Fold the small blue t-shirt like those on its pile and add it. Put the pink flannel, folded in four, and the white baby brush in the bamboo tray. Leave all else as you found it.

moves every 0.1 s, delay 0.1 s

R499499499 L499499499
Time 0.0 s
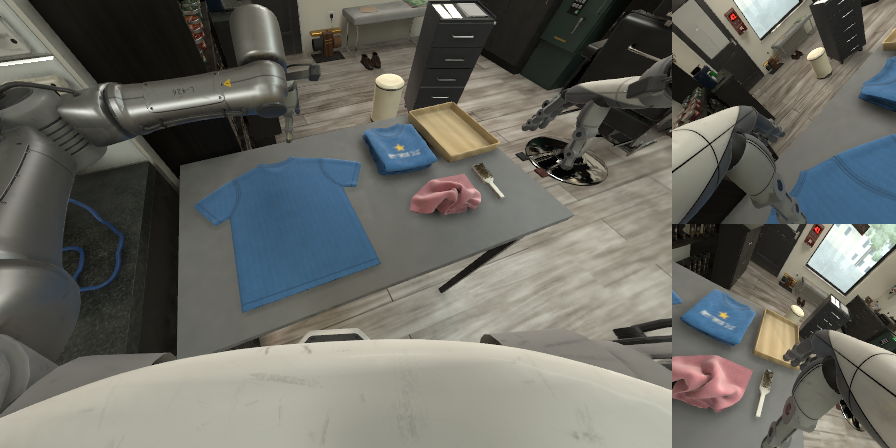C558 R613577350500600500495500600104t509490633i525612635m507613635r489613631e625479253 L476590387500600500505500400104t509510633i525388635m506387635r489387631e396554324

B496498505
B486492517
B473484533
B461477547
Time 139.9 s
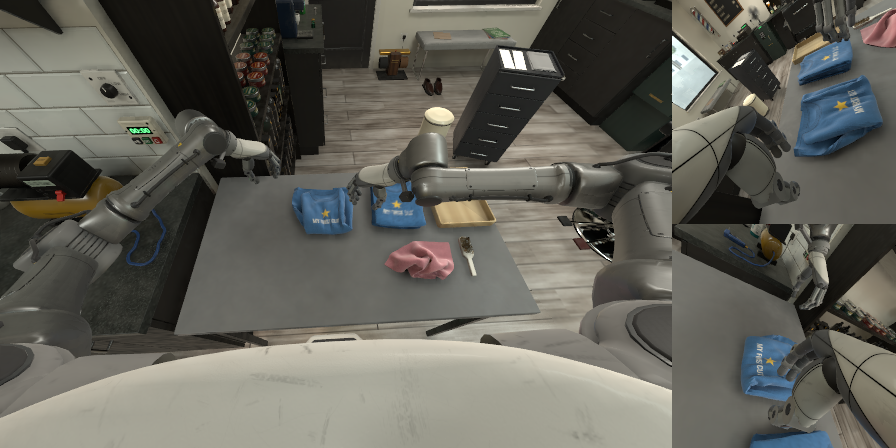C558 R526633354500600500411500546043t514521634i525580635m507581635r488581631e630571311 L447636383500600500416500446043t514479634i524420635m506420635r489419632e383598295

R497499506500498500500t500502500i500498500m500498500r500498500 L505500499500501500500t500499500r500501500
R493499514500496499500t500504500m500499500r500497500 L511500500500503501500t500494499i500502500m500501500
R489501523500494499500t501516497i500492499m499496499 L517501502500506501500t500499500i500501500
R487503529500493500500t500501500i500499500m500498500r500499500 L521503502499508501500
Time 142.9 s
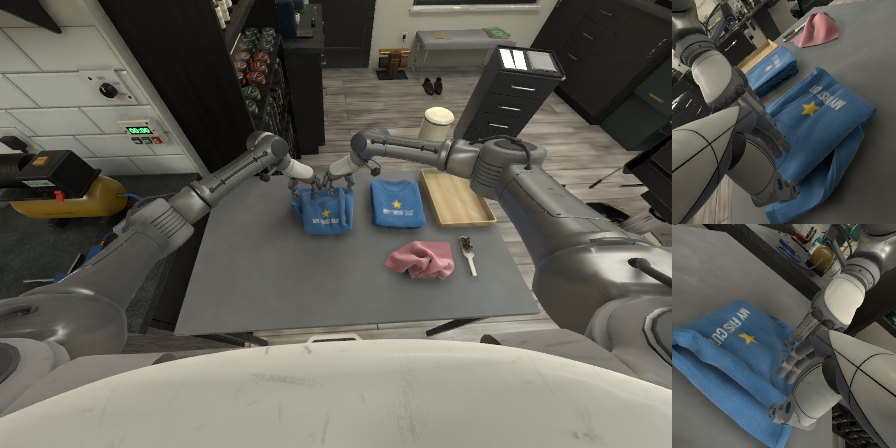C558 R507662390501600500400501495038t514524634i525578636m506577635r488578631e587581333 L475662386495600500400495495040t514478634i524421635m506421635r489420632e411603312

R500506498 L501506499
R500506498 L500506499
L500503499
hold
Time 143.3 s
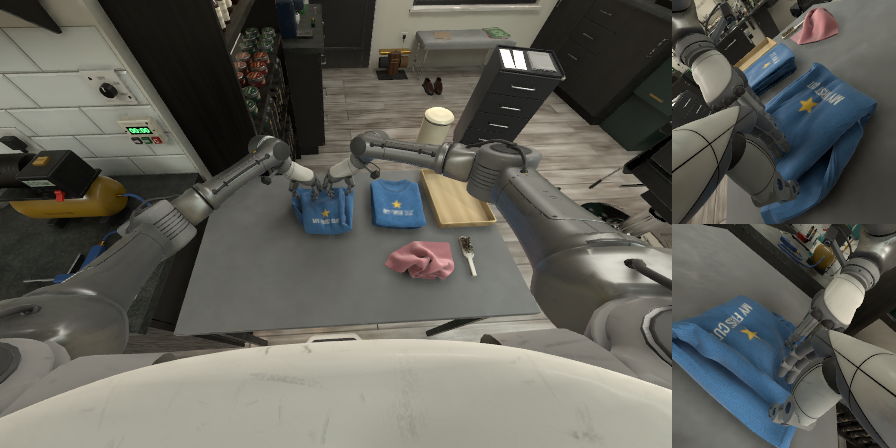C558 R508665390501600500400501495038t514524634i525578636m506577635r488578631e586583332 L476666386495600500400495495040t514478634i524421635m506421635r489420632e412604311

R501499499
hold
Rt500503500i500498500m500498500r500499500 Lt500499500i500501500m500502500r500502500
Rt501506500i500494500m500495500r500495500 L501499499t501495500i500504500m500505500r500506500
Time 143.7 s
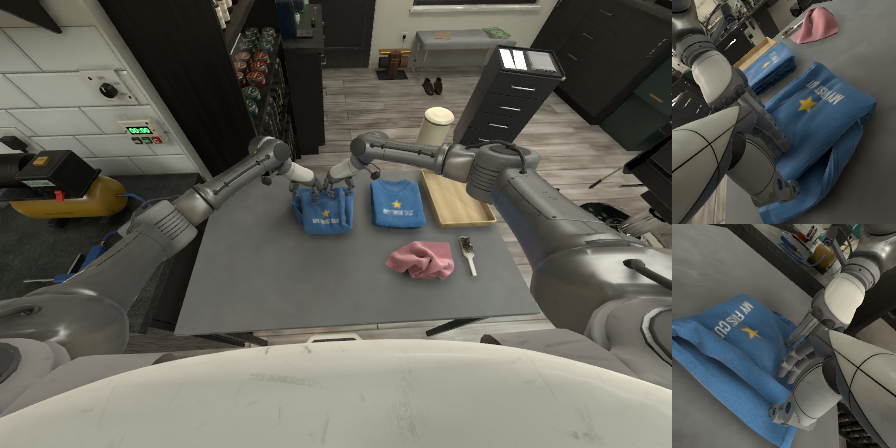C558 R508666390501600500400501495038t514524634i525578636m506577635r488578631e586583332 L476666386495600500400495495040t514478634i524421635m506421635r489420632e412604311

R502499499m500495500 L502499499
Rt501505500i500494500m500495500r500495500 L503499499t501495500i500504500m500505500r500506500
R503499499t501504500i500494500m500495500r500495500 L504499499t501496500i500505500m500505500r500506500
R503499499t501504500i500494500m500495500r500495500 L504499499t501496500m500505500r500506500
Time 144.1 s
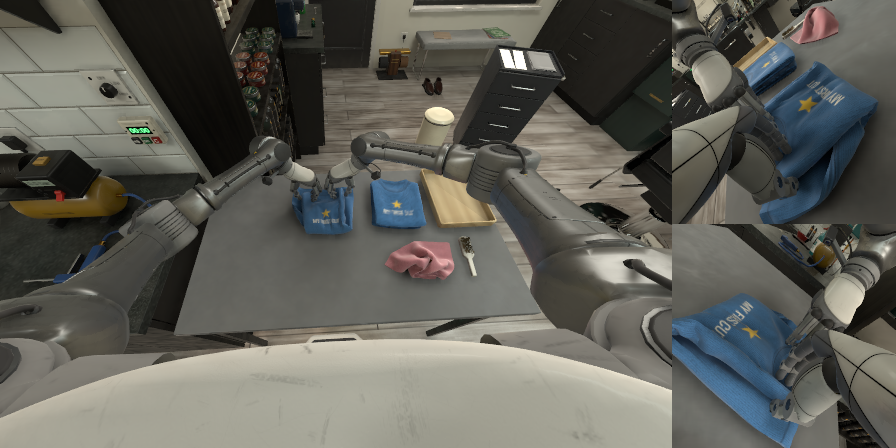C558 R508666390501600501400501495028t515529634i525573636m506573635r489573631e587583332 L476666386495600500400495495032t515473634i524424635m506425635r489426632e412604312

R503499499t501504500i500493500m500495500r500495500 L503499499t501496500i500505500m500505500r500506500
R502498498t501504500i500493499m500495500r500495500 L503499499t501496500i500505500m500505500r500506500
R502498498t501504500i500492499m500495500r500495500 L503499499t501496500i500505500m500505500r500506500
R503499499t501504500i500493499m500495500r500495500 L503499499t501496500i500505500m500505500r500506500
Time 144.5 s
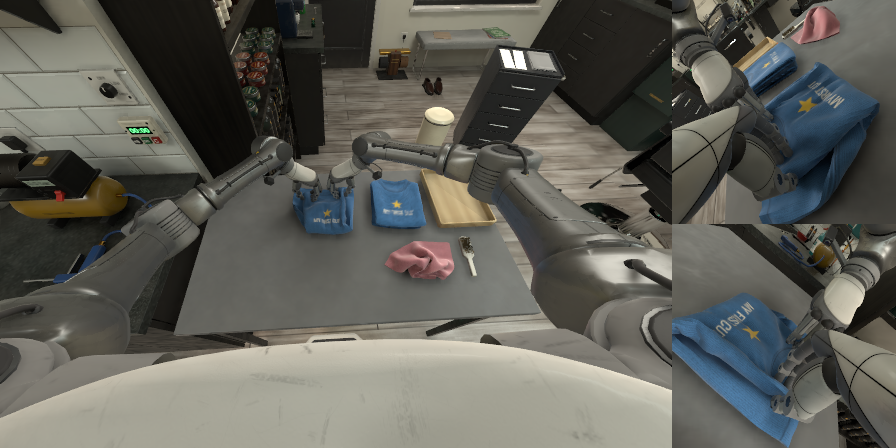C558 R509666390501600500400501495015t516534634i525565636m506565636r489567631e587583332 L478666386495600500400495495020t515468634i524431635m506432635r489434632e413604312

R503499499t501504500i500494500m500494500r500495500 L502499499t501496500i500505500m500505500r500506500
R503499499t501504500i500494500m500494500r500495500 L502499499t501496500i500505500m500505500r500506500
R503499499t501505500i499493499m500494499r500495500 L503499499t501496500i500506500m500505500r500506500
Rt501505500i499492498m500494499r500495500 L503499499t501496500i500506500m500505500r500506499
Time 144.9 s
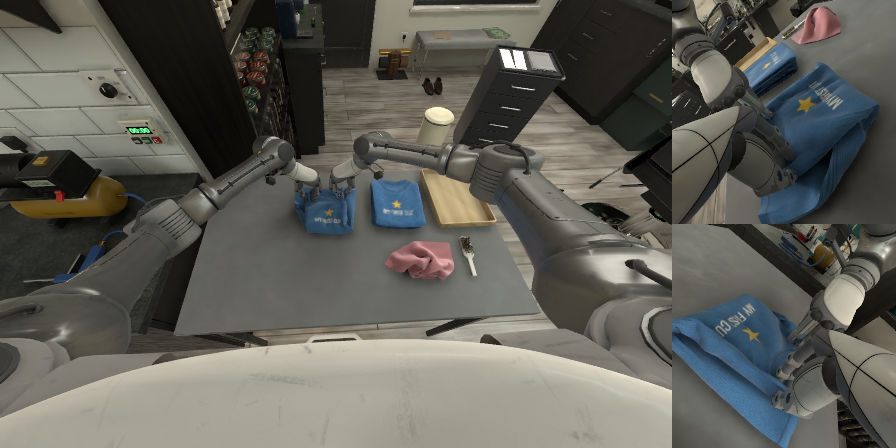C558 R510666390501600501400501495005t517538635i526560637m506559636r489560631e588583332 L479666386495600500400495495009t516463634i524437636m506439636r489442632e414604312

R502499499t501507499i499492498m500494499r500495500 L503499499t501496500i500506500m500505500r500505499
R502499499t501504499i499495499m500498499r500494500 Lt501496500i500506499m500506499
Rt502519494i497488496m500494497 Lt501495500i500507499m500506499r500501500
Rt504533486i495481492m499490494 Lt501494500i500506499
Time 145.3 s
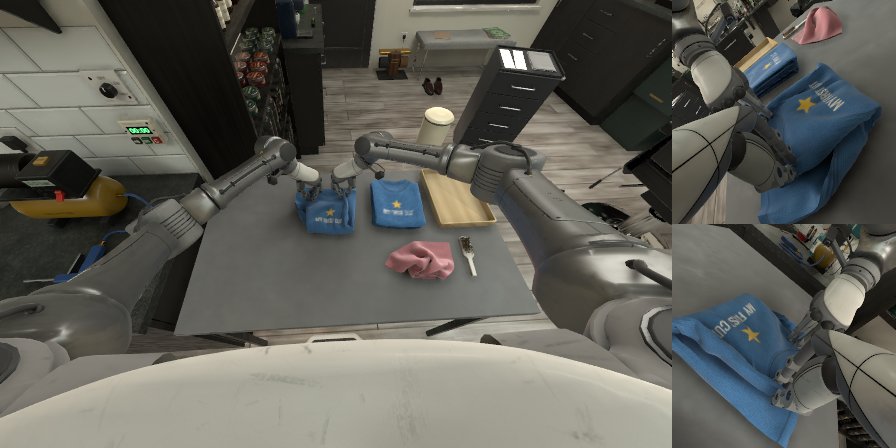C558 R511666390501600500400501495002t516538636i526556636m507556637r489554632e589583332 L480666386495600500400495495000t517460635i525443636m506444636r489448631e415604313

Rt506543479i494476489m499486493
Rt506542479 Lt502482494i498509497m500507497
Rt506542479 Lt504468486i495517493m499511494
Rt506542479i494477489 Lt506458478i493523489m498515492
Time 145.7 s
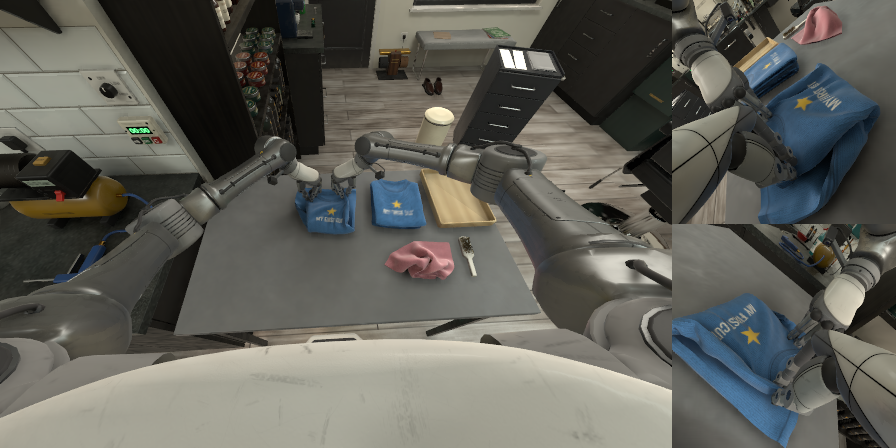C558 R511666390501600500400501495001t517539635i524555636m510557637r489551632e589583332 L480666386495600500400495495000t517459636i526446636m507445637r489448631e415604313

Rt506542478 Lt506458478
Rt506543478 Lt506458478
Rt506543479m495484492 Lt506457478
Rt506543479 Lt506457478
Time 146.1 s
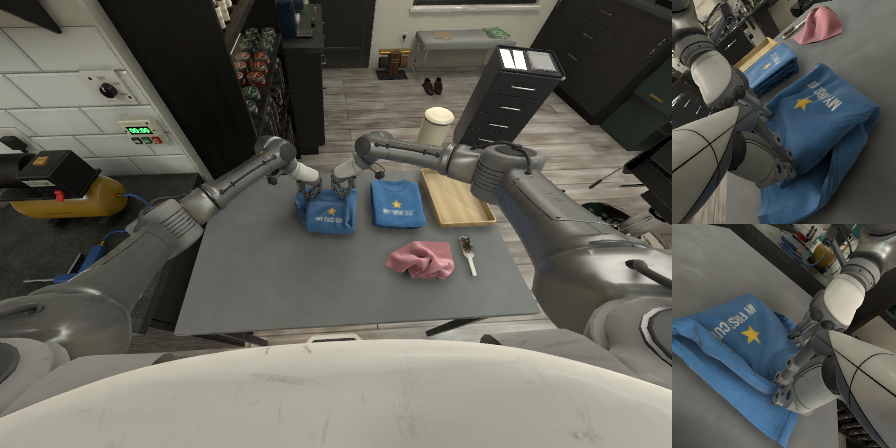C558 R511666390501600501400501495000t517539635i526554636m510557637r489552632e589583332 L480666386495600500400495495000t517459636i525449635m510445637r489448631e415604312

Rt506543479 Lt505460479
Rt506543479 Lt505460479
Rt506543479 Lt505460479
Rt506543478 Lt505460478
Rt506543478 Lt505460478
Rt506543478 Lt505460479
Rt506543478 Lt505460479
Rt506543478 Lt505460479
Rt506543478 Lt505460479
Rt506543478 Lt505460479
Rt506543478 Lt505460479
Rt506543478 Lt505460479
Rt506543478 Lt505460479
Rt506543478 Lt505460479
Rt506543478 Lt505460479
Rt506543478 Lt505460479
Rt506543478 Lt505460479
Rt506543478 Lt505460479
Rt506543478 Lt505460479
Rt506543478 Lt505460479
Rt506543478 Lt505460479
Rt506543478 L500498499t505460479
R500495498t506543478 L500495498500500499500t505460479
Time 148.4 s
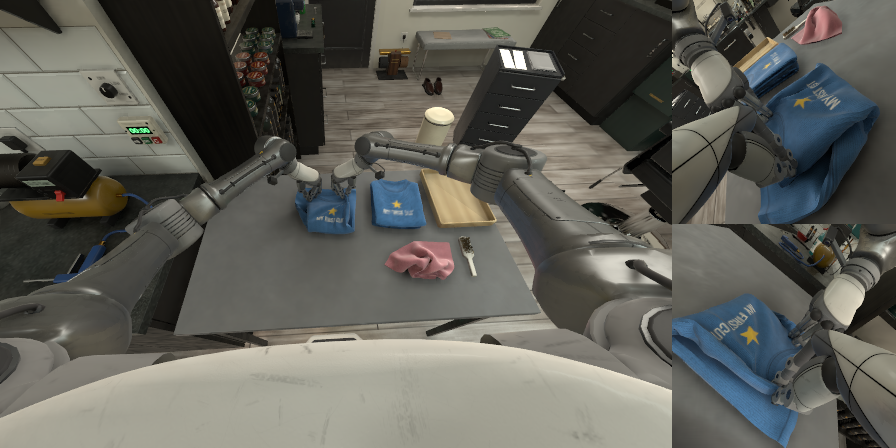C558 R511666390501600501400501495000t517539635i526554636m510558638r489551632e589583332 L480666386495600500400495495000t517457635i525451634m510444638r489448631e415604312

R500491497500500501500t506543478 L500491498t505460479
R501487497t506543478 L499487497500500498500t505460479
R501484496499500502500t506543478 L500484496500500496500t505460479
R501481494500500503500t506543478e508490501 L500482494500500496500t505460479
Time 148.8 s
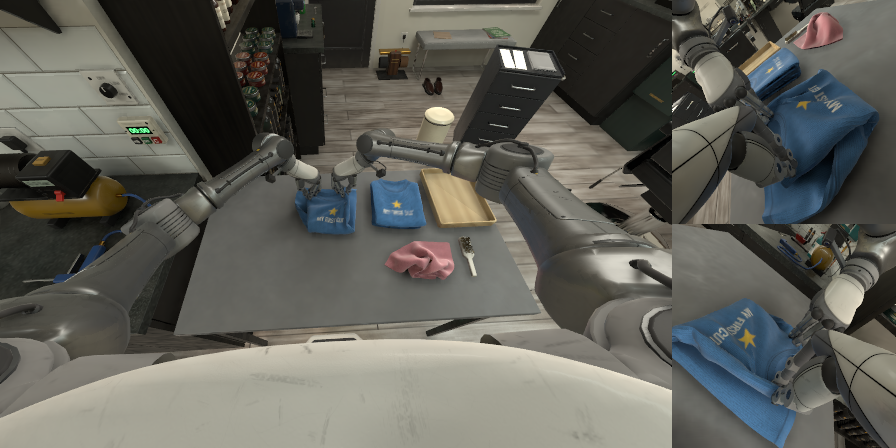C558 R511662389500600500400500495000t517539635i526554636m510558638r489551632e590582331 L480662386497600500400497495000t517457635i525450634m510444638r489448631e413603312

R501480493500501502500t506543478e510489500 L500480493500499497500t505460479
R502479492500501502500t506543478e511491499 L500479493500499497500t505460479
R502480491499501502500t506543478 L501481492500499497500t505460479
R501482491499501502500t506543478 L501482491500498497500t505460479
